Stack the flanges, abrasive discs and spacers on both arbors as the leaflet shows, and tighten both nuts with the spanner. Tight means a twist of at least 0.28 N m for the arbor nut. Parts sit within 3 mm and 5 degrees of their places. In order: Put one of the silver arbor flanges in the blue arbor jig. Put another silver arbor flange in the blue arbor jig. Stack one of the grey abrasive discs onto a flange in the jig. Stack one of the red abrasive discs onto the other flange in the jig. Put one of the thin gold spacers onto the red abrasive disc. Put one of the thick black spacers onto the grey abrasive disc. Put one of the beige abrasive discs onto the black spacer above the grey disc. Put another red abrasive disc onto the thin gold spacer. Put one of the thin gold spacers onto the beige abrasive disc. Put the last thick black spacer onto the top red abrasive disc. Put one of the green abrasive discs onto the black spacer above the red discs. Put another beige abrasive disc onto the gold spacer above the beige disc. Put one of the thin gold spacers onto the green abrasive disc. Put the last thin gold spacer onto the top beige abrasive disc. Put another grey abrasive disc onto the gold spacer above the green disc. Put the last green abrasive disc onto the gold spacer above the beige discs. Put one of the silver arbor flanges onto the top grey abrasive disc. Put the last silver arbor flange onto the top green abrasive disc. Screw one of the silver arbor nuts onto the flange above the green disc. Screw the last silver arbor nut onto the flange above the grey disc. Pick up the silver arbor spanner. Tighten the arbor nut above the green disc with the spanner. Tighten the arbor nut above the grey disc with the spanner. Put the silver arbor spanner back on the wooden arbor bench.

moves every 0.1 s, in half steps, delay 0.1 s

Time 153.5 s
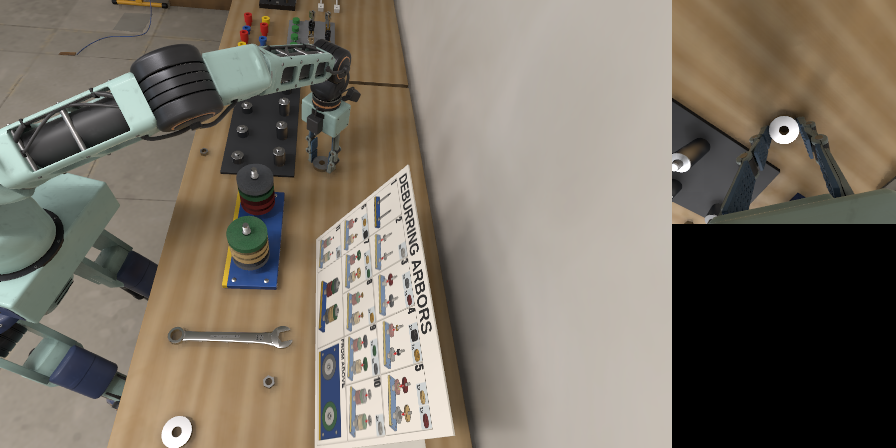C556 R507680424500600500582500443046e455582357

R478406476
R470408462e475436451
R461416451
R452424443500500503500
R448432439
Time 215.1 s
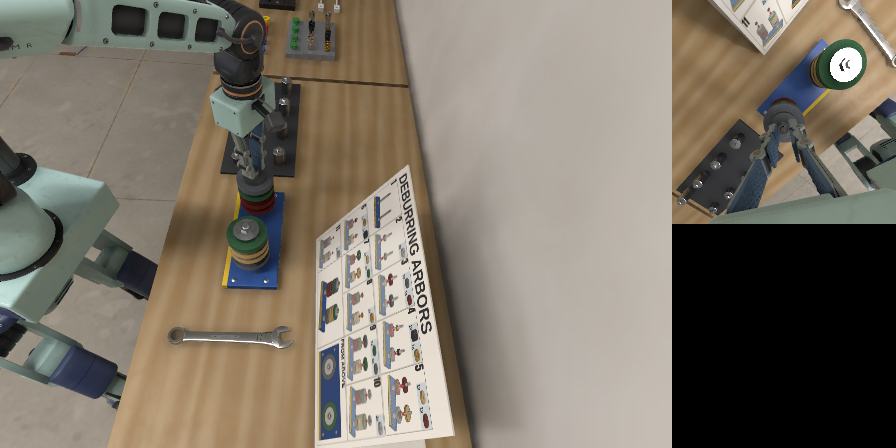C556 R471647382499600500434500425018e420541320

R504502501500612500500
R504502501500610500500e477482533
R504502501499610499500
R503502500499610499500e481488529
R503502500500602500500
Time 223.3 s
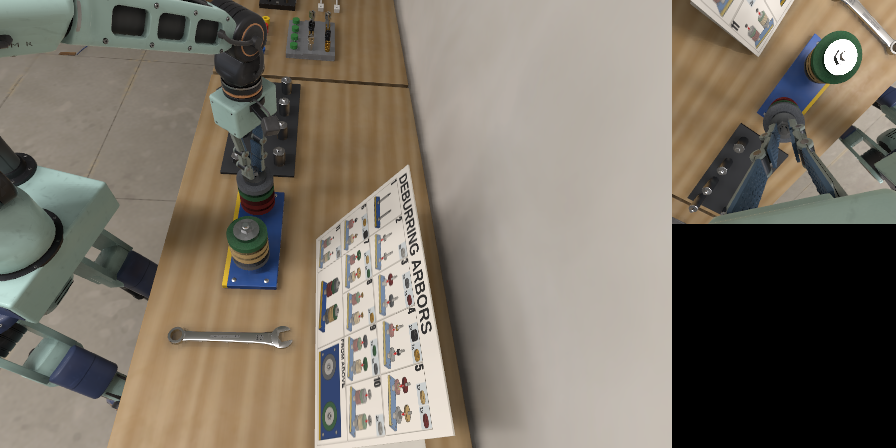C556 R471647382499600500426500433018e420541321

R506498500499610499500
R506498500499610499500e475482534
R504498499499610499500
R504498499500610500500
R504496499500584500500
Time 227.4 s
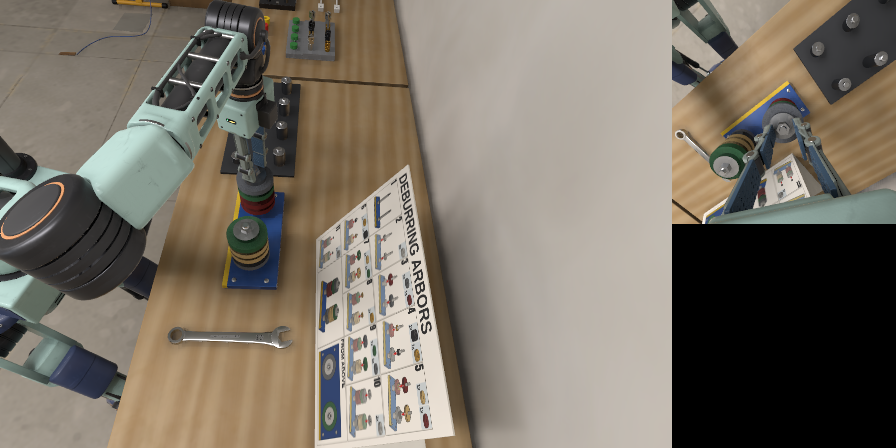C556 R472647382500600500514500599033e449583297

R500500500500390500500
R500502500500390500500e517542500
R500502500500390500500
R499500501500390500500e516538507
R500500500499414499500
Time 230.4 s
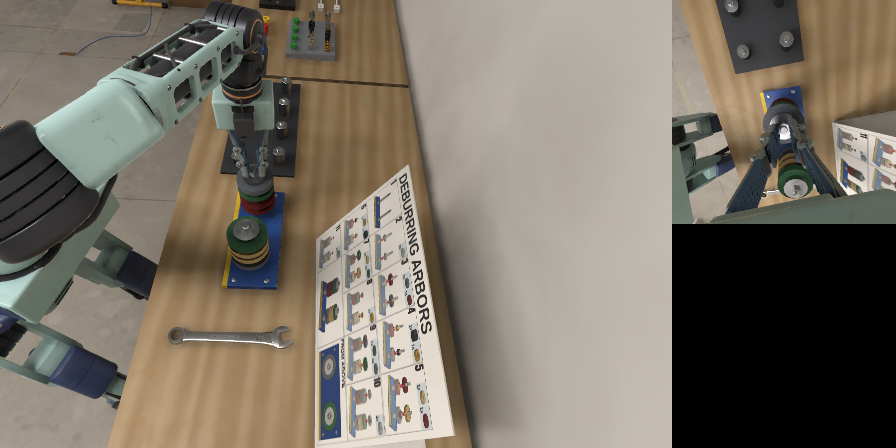C556 R471647381500600500600500490018e439565301

R503498503500612500500e472456520
R504498504500612500500
R504498504500610500500e467454529
R506498503500608500500
R506498503501610499500e465456533
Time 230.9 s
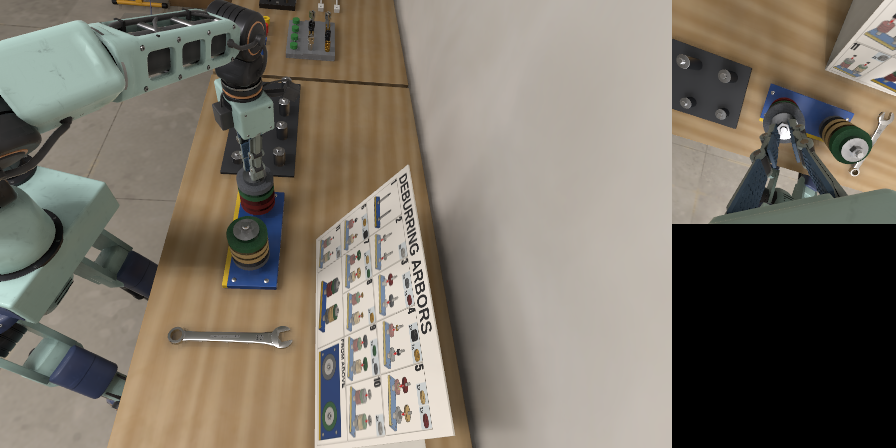C556 R471648382499600500541500409018e431553308

R506498503500610497500
R506498503499612499500e465462539
R507498501499610499500
R506498500500610497500e465468539
R506498500500610497500
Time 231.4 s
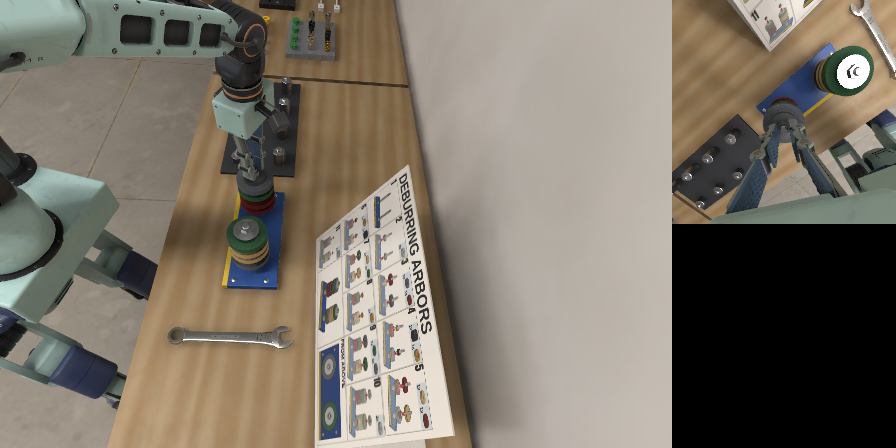C556 R471648382499600500441500419018e422543318

R506496500499610499500
R506496500499610499500e472478537
R506496500499610499500
R504496499499610499500
R504496499499610499500e479488530
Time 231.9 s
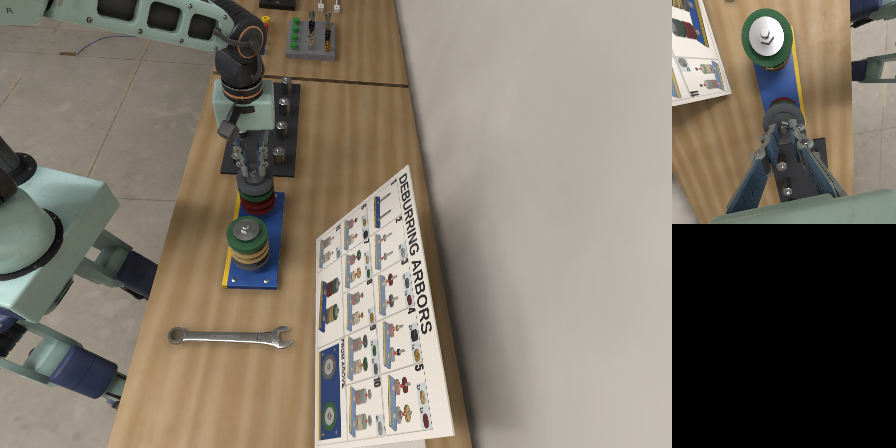C556 R471648382499600501401499510018e415537328

R504496499499586499500
R504496499500540500500
R504496499500510500500
hold
hold
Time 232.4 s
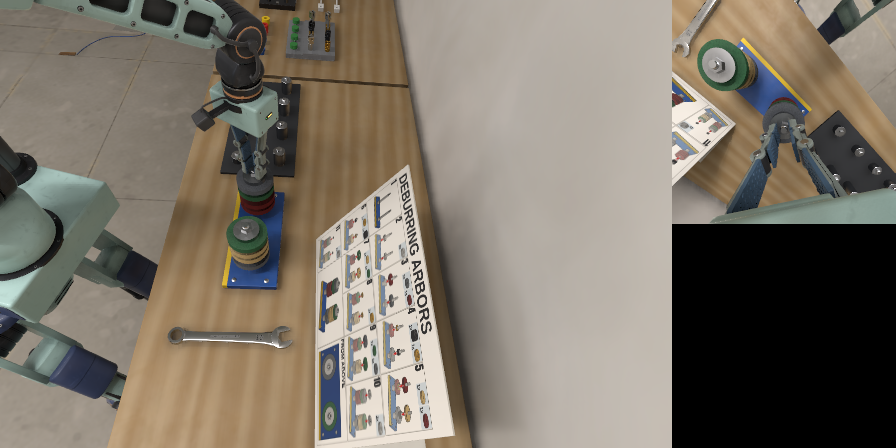C556 R471648382500600500412499548018e413536331

R503496500499500499515
hold
R503496500500498500500
hold
hold
hold
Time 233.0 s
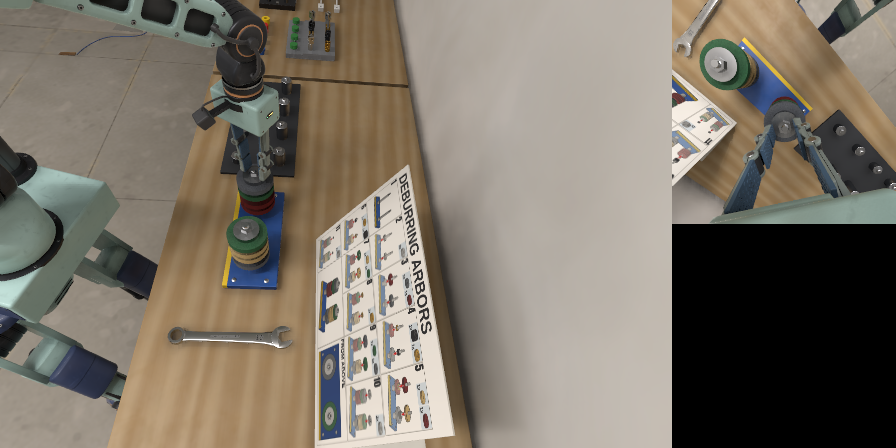C556 R472647382500600500412500548033e413536331

R499500499500474500500
R499502499500430500500
R500502500499400499500e518512473
R500500500499390499500
R501500499500390500500
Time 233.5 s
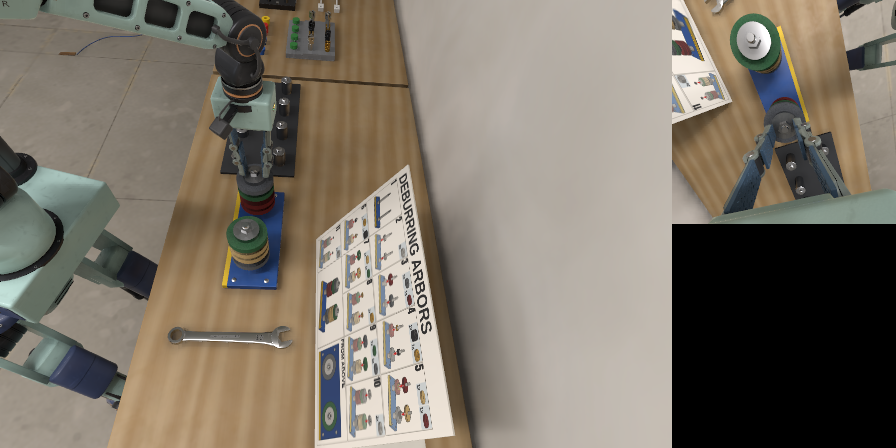C556 R472647382500600500401500483033e416538326

R500500500500390500500e529520464
R500500500500390500500
R500500500500390500500e532526461
R500500500500390500500
R500500500500390500500e535534461
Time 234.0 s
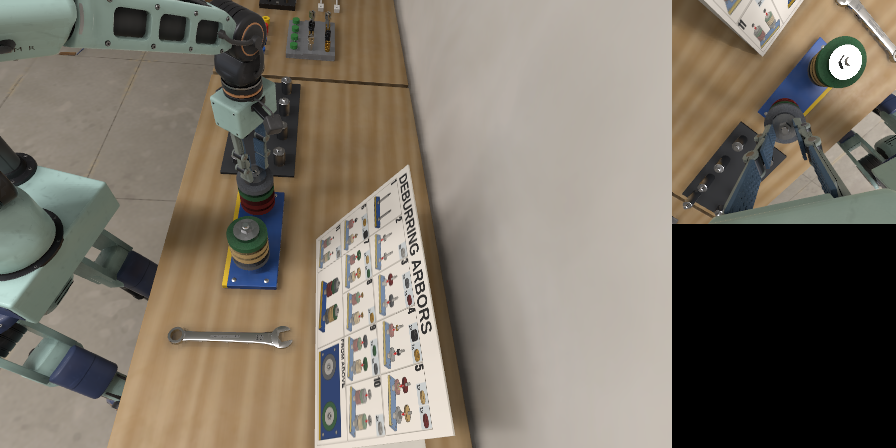C556 R472647382500600500465500406033e424544316

R500500500499390499500
R500502500499392499500e538540464
R500502500500390500500
R500502500499390501500e538548467
R500500500500390500500
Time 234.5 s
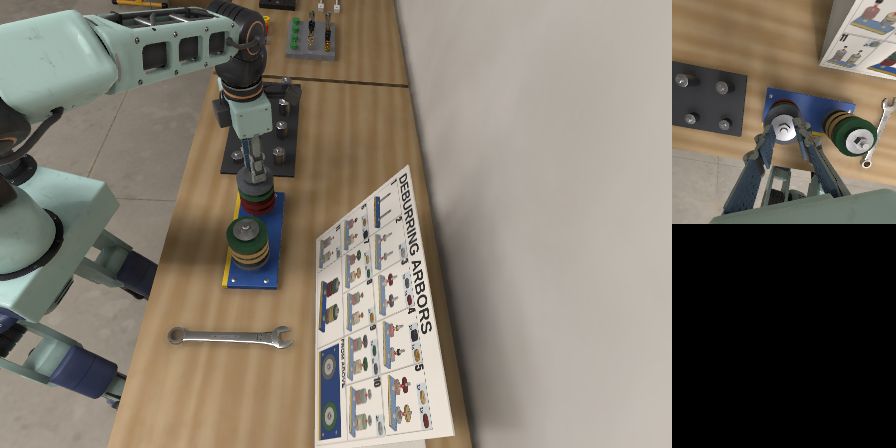C556 R472647382500600500563500423033e433556305

R500500500500388500500e535548475
R500500500499390499500
R500502500499392499500e532548484
R499502501499390499500
R500502500500390500500e529550487
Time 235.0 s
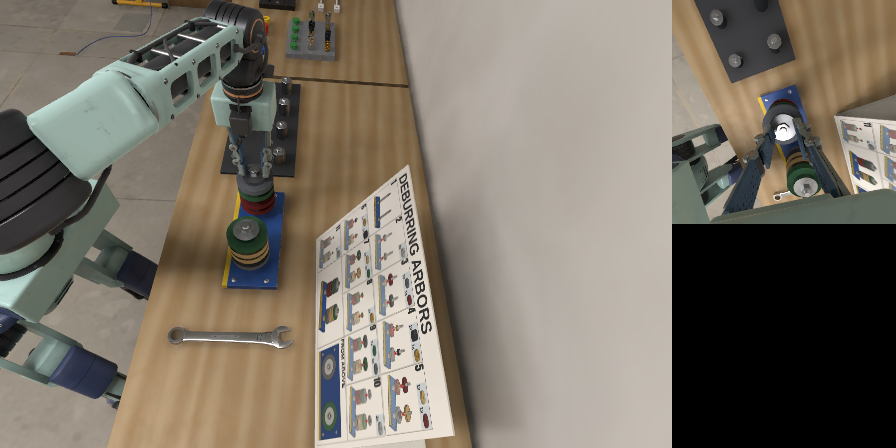C556 R472647382500600500599500516033e442569299

R499500501500390500500
R500500500500390500500e527548492
R500500500499390499500
R500502500499390499500e523546497
R497502500500390500500
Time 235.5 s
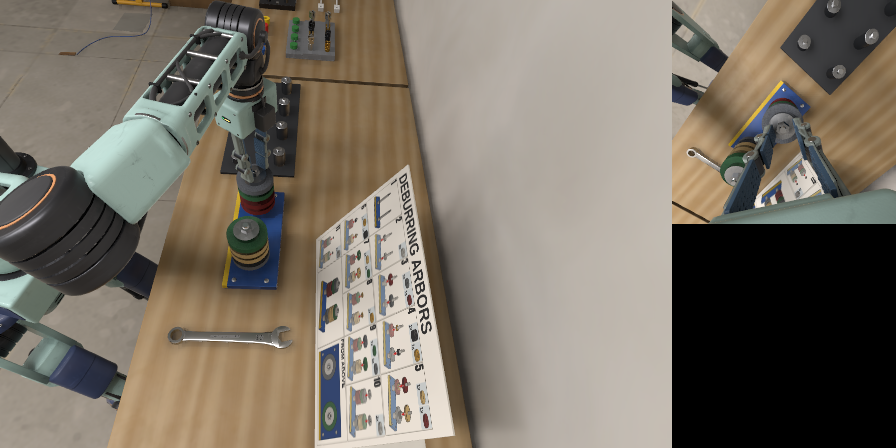C556 R472647382500600500525500597033e448581297

R500502500500390500500e520544500
R501500499499390499500
R500500500499390499500e516538504
R499500501500390500500
R500500500500390500500e514536505
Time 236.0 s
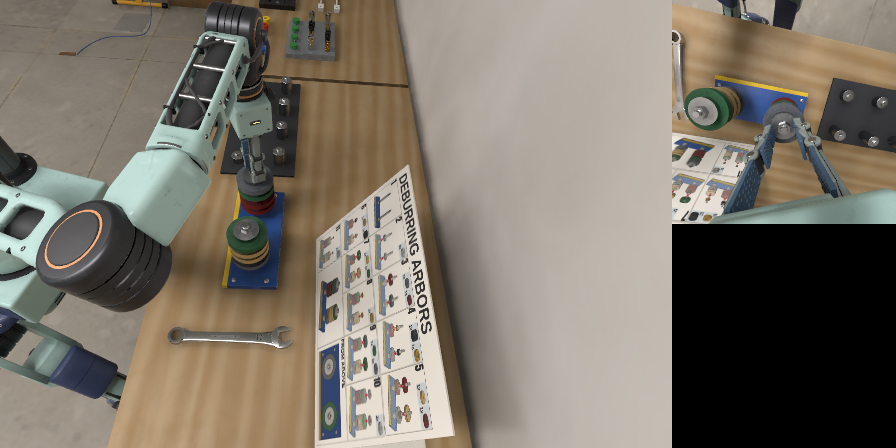C556 R472647382500600500437500577033e453592297

R500500500500414500500
R500502500500460500500
R500500500500490500500
hold
hold
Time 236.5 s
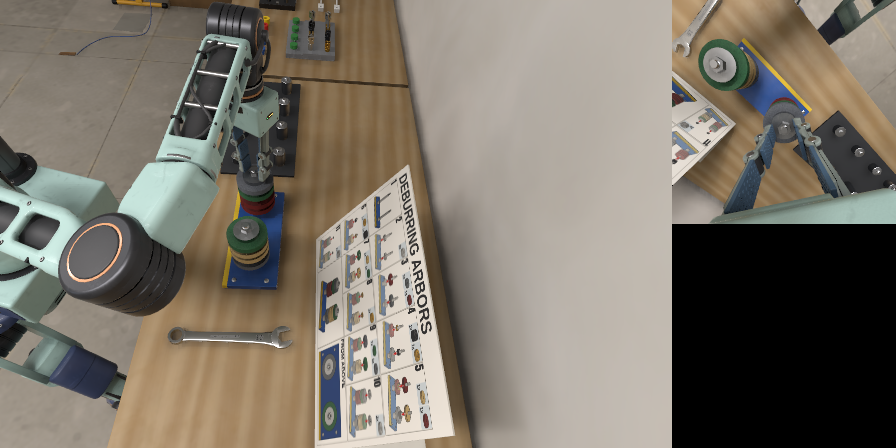C556 R472647382500600500412500547033e454596297

R500500500500502500476
hold
hold
hold
hold
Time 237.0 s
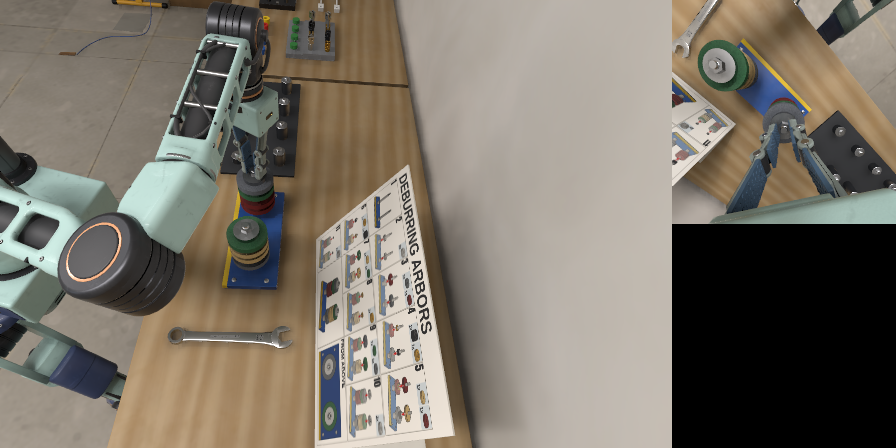C556 R472647382500600500412500547018e454596297

hold
hold
hold
R500500500500524500500e499494501
R500500500500568500500e493480499
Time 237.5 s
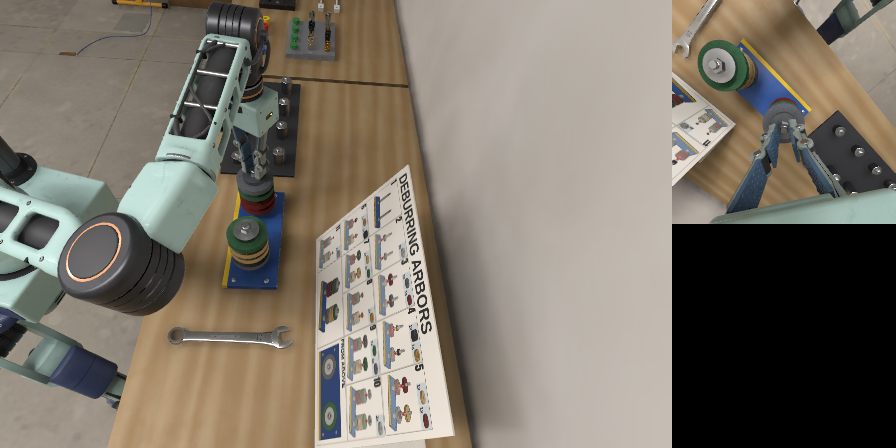C556 R472647382500600500415500553018e454595297

R500500500500598500500e489470497
R500500500500606500500
R500500500500610500500e486462500
R501500501499608501500
R501500501499610501500e484462502
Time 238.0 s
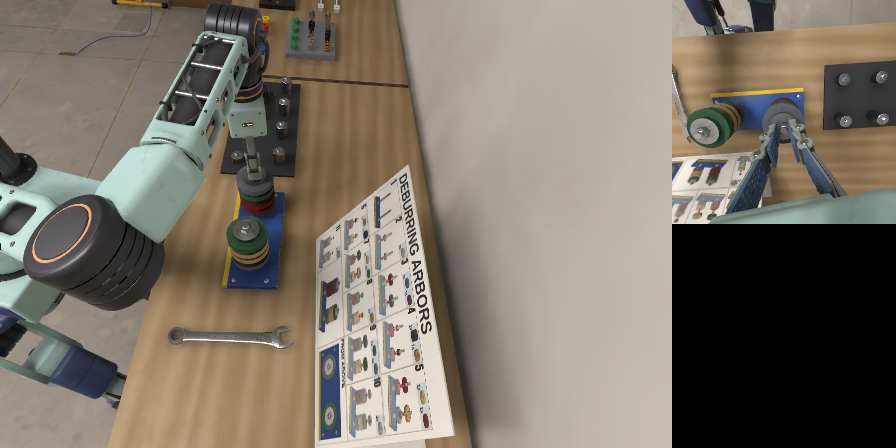C556 R472647382500600500498500600018e450586297

R501500501500608500500
R501500501500608500500e480458503
R501500501500610500500
R501500501500608500500e479456507
R501500501500610500500
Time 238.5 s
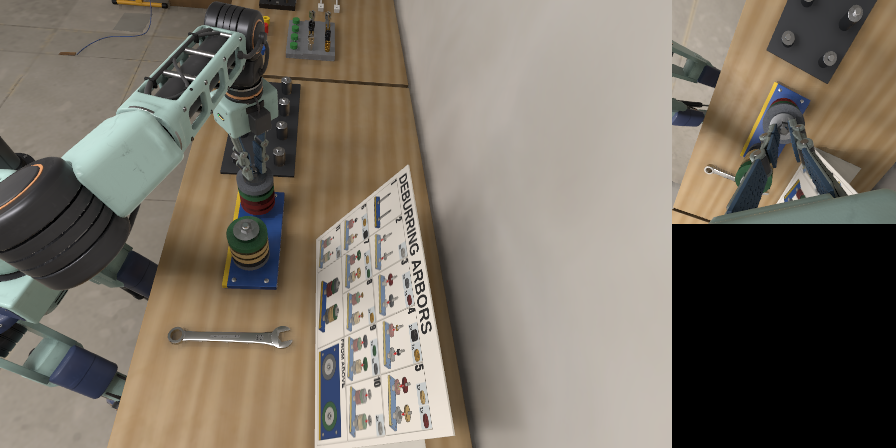C556 R471648382500600500590500544018e445574298

R503500503500608500500e476454513
R503500503500608500500
R503500503500610500500e473454519
R503498503500608500500
R503498503500608500500e471456525
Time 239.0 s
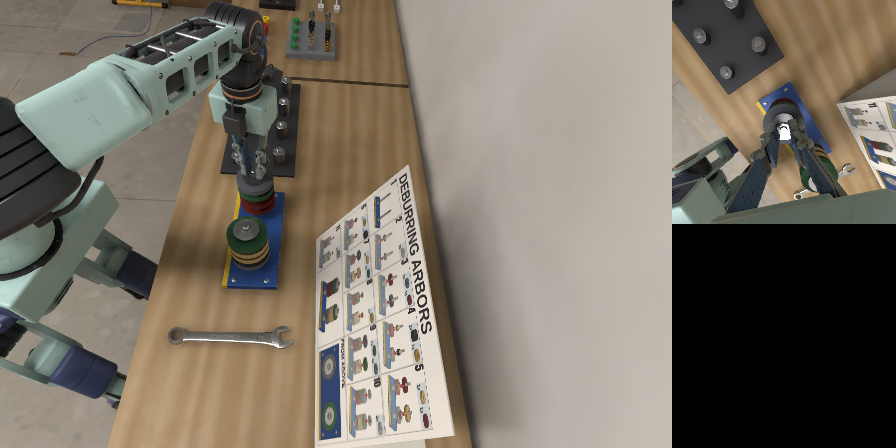C556 R471648382500600500589500454018e437561302

R503498503500610500500
R506498503500608500500
R506498503500608500500e467458532
R504498501501610499500
R504498501501610499500e465460536
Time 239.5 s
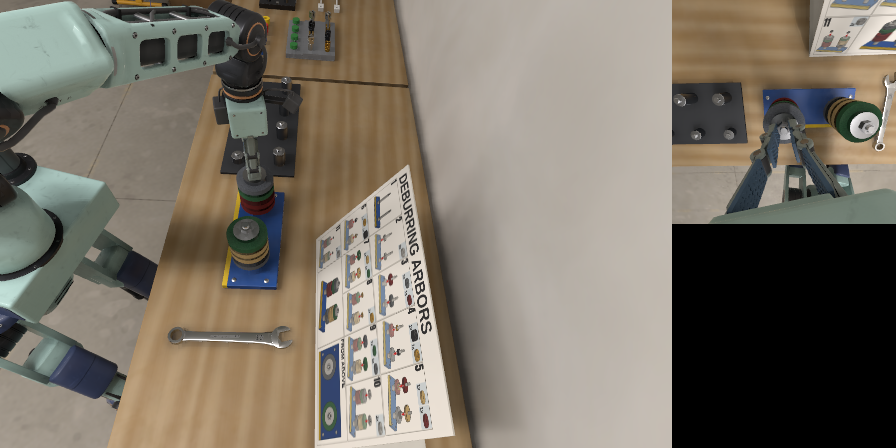C556 R471648382499600500506500400018e428549311

R504498501499610499500
R504498501499608499500e468468539
R506498500499608499500
R506498500499610499500
R506498500499610499500e470476537
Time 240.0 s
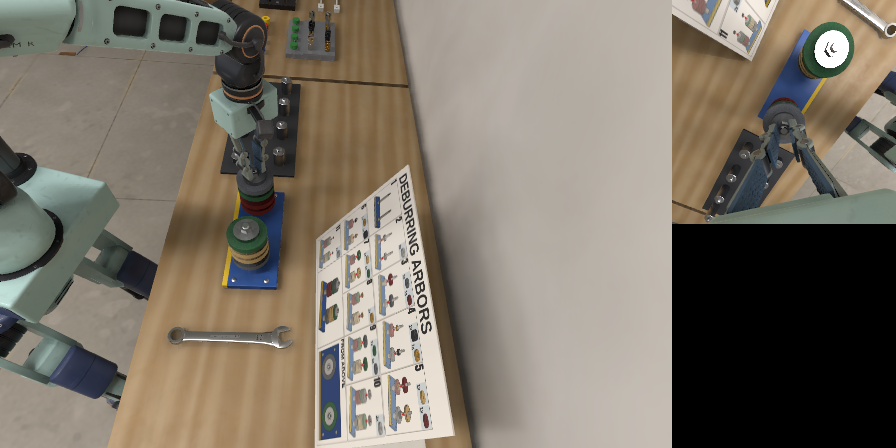C556 R471648382499600500417499444018e420541322

R506498500499608499500
R504498499499608499500e478484532
R504498499499610499500
R504498499499584499500
R503498500499540499500
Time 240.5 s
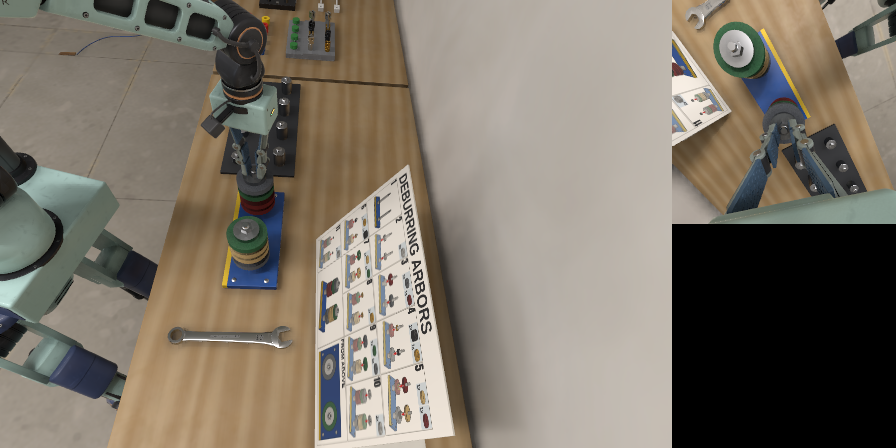C556 R471648382499600500406499535018e414537330

hold
hold
R503498500500498500518
hold
hold
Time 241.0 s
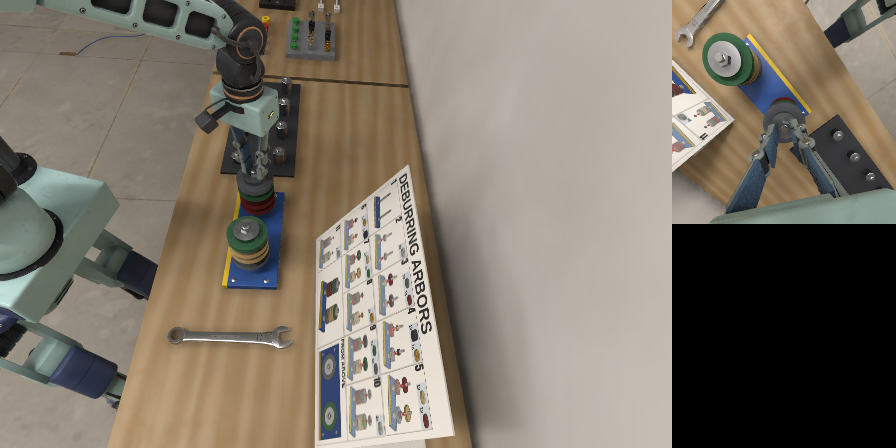C556 R472648382499600501408499540032e414537330

R500500500
R500500500499500499500
hold
hold
hold
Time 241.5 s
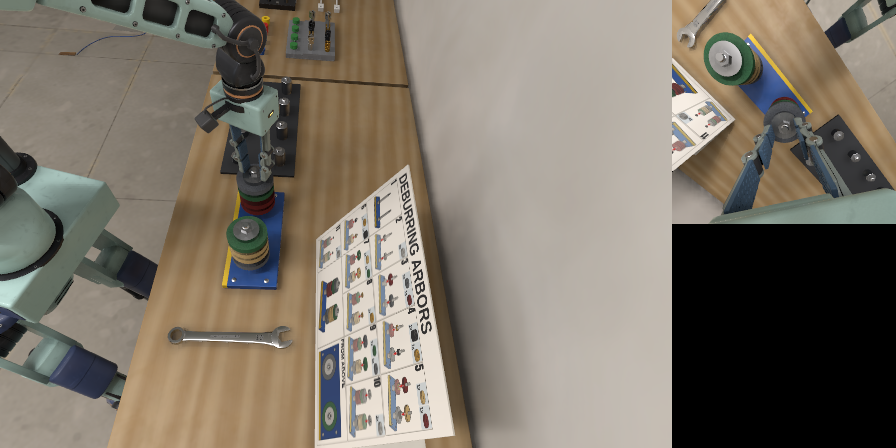C556 R472648382500600500408500540036e414537330

R500466500
R500434500
R499428499e469488498
R500442500
R500468500
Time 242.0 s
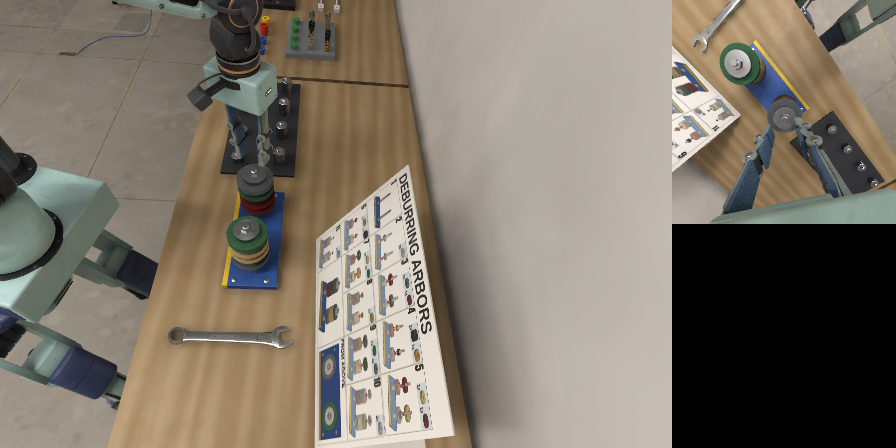C556 R472634382500600500408500540036e407534330

hold
R500500500
hold
B499500501
B491498510
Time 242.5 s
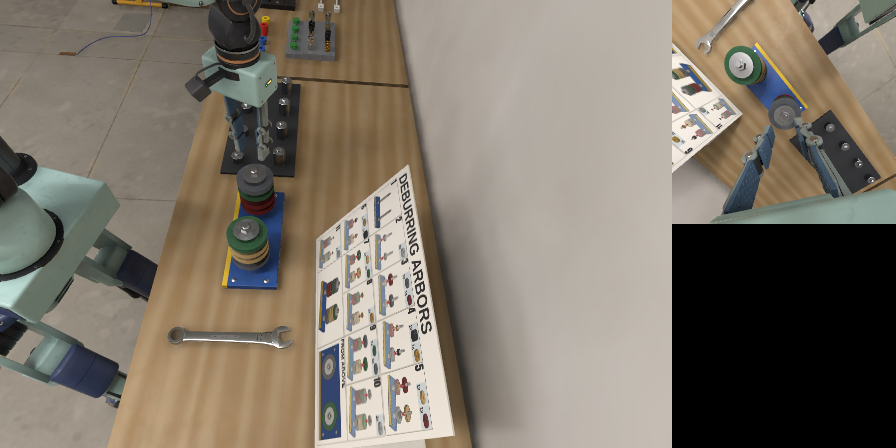C556 R472633382500600500408500539036e406534331

B476495526
B461492543
B452490553
B452489554
B458490548
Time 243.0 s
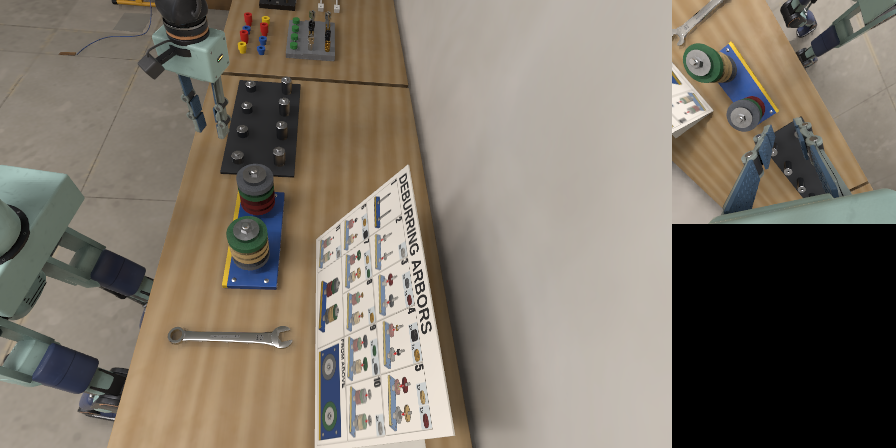C556 R443633397500600500403500525036e387534336

B469493535
B485497517
hold
hold
hold
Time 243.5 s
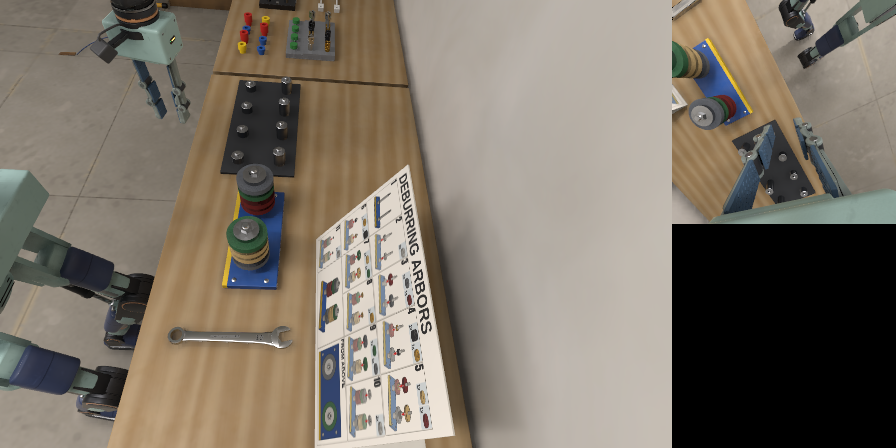C556 R431633402500600500402500518036e378534337

hold
hold
R510492479500498500500
R520486453500494500500
R530492426500478500500
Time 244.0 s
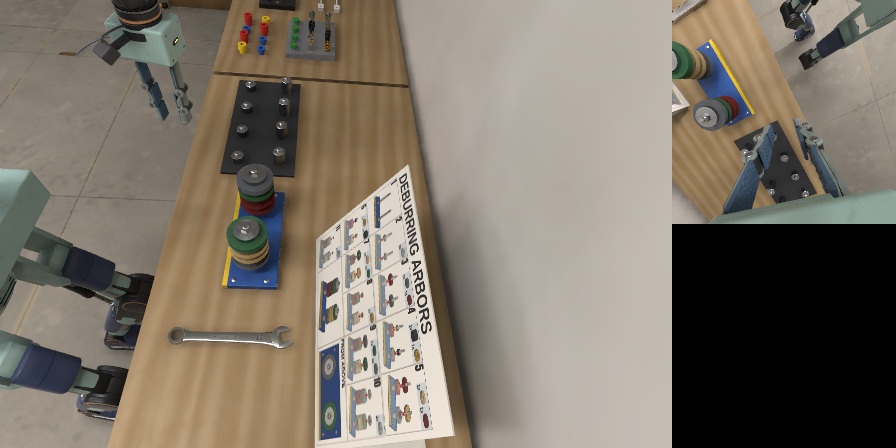C556 R433631397500600500401500516036e376533336

R537504410500460500500
R539512405500452500500
R539516405499450501500e501502467
R539522405497450500500e508504463
R539524405499450499500e511506463
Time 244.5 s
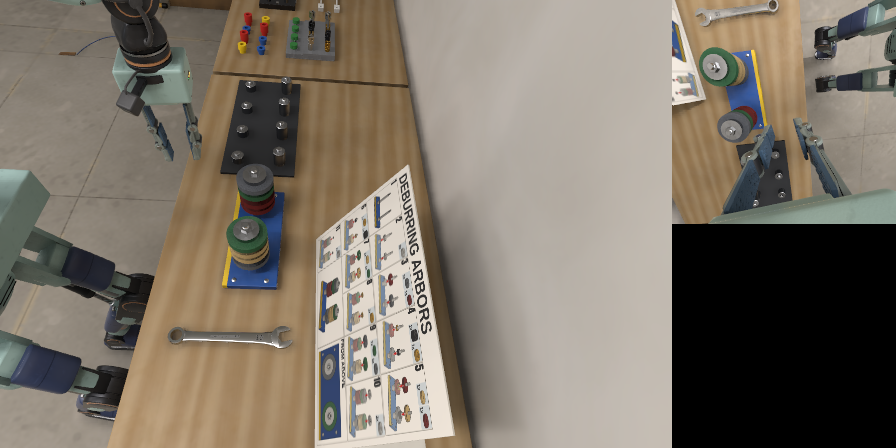C556 R443635372500600500403500474036e374532328

R538526406499450499500e513508460
R538528406499452499514e520514456
R539532407499452499500
R538534409497450500500
R538536409497450500500
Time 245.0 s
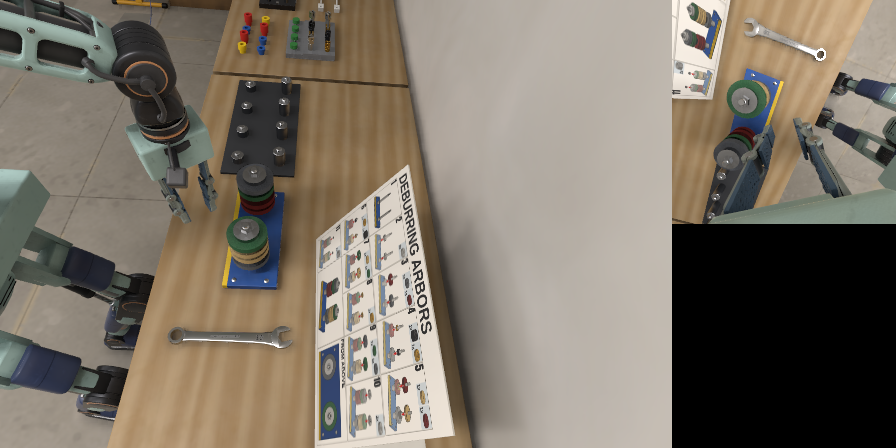C556 R453643346500600500426500433036e379537315

R537540410499452499500
R535544412499452499500e529534436
R537548413499452499500
R535554417499452499500
R531562422499450499500
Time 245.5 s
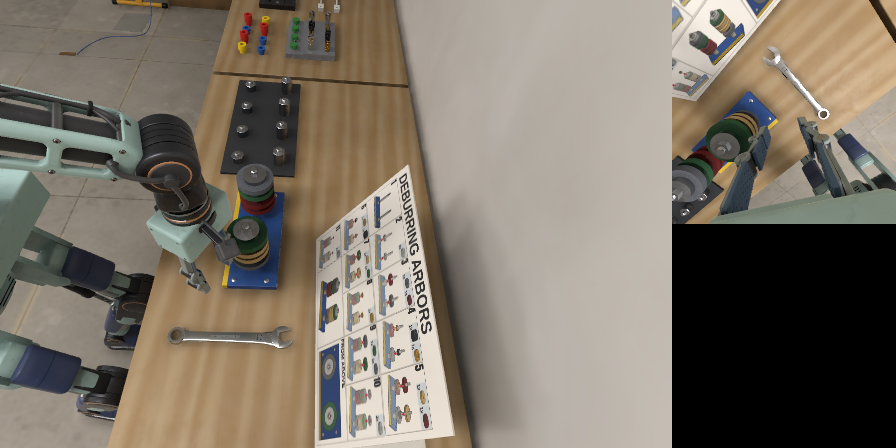C556 R463655322500600500464500407050e388547298

R528570430499452499500
R523576442499454499500e532558447
R515574462499462499500
R508560480499472499500
R503532494499486499500
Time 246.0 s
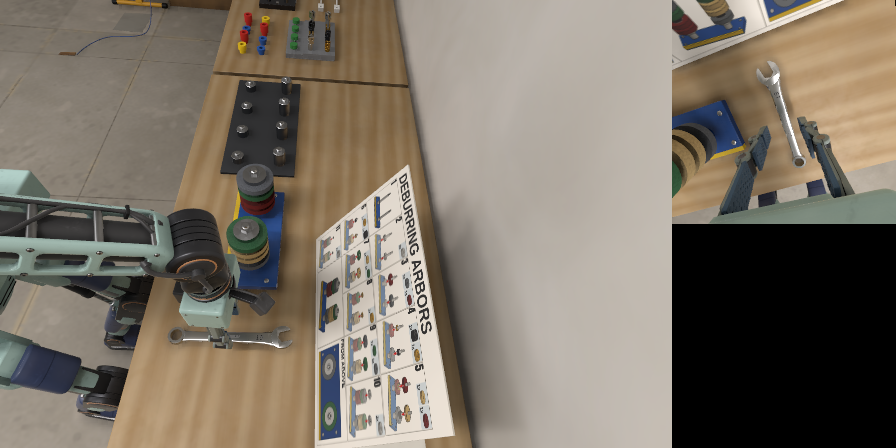C556 R468674308500600500502500400050e395561285

hold
R500500500
hold
R500500500500500500500
hold
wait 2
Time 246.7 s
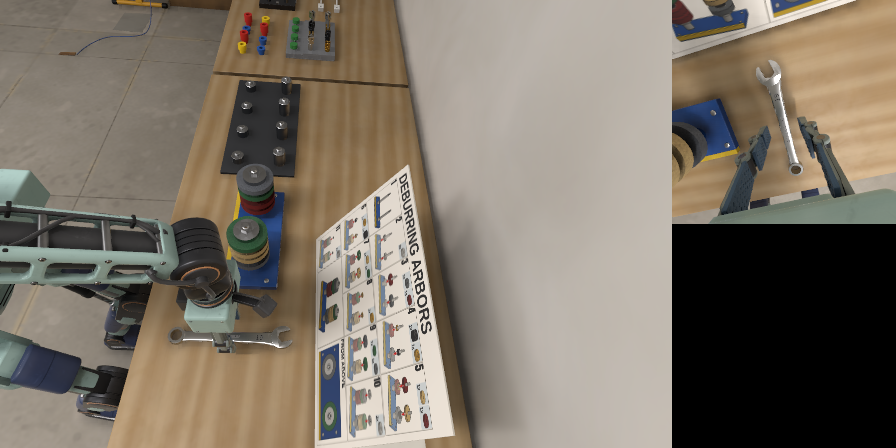C556 R468676308500600500503500400050e396561285

R499518501
R499536501
R500542503
R500534503
R499520501
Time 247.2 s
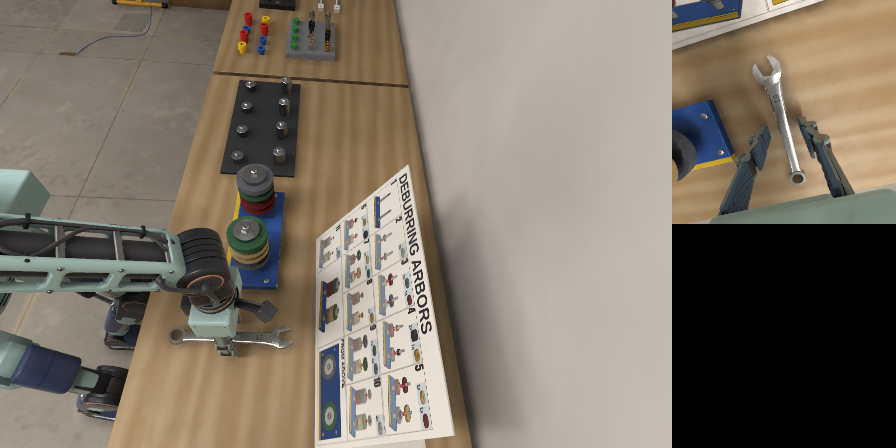C556 R468683309500600500503500400050e399564285

hold
hold
R500502500500500500460
R500502500500500500490
R500502500500500500490
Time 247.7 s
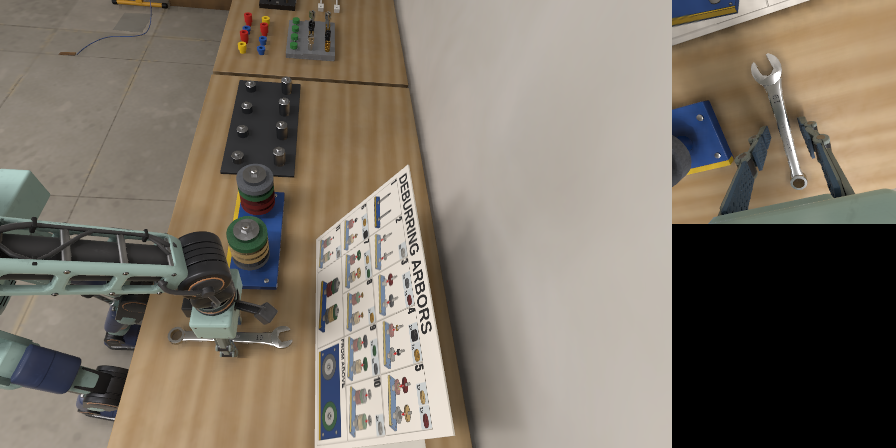C556 R468684309500600500503500400042e399564285

R500502500500500500465
hold
hold
hold
hold
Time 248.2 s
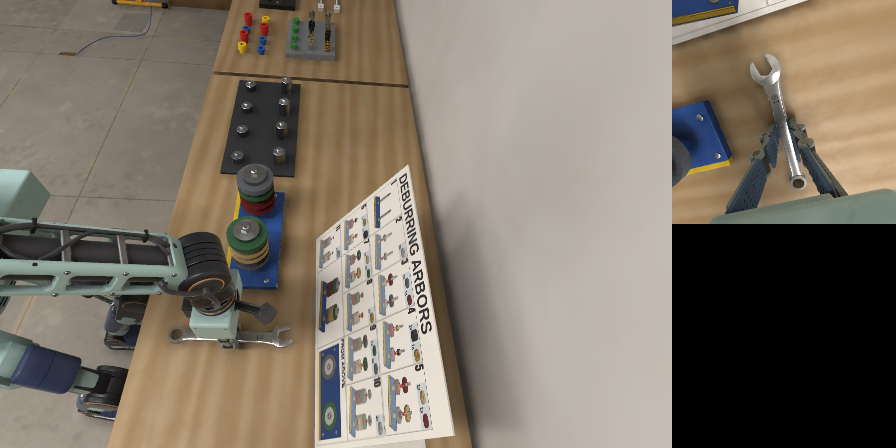C556 R468684309500600500503500400019e399565285

hold
hold
hold
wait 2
R500472500500492500500e487492496
R500442500500480500500e476482496
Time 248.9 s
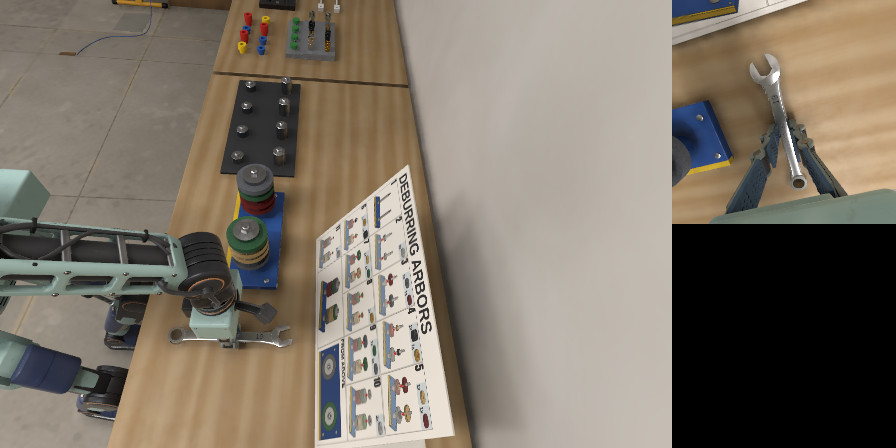C556 R468682309500600500506500400019e398564284

R500428500500460500500e473480493
R501430499500440500500e474486489
R501434499499432501500e477492486
R500436500500430500500
R500436500500428500500
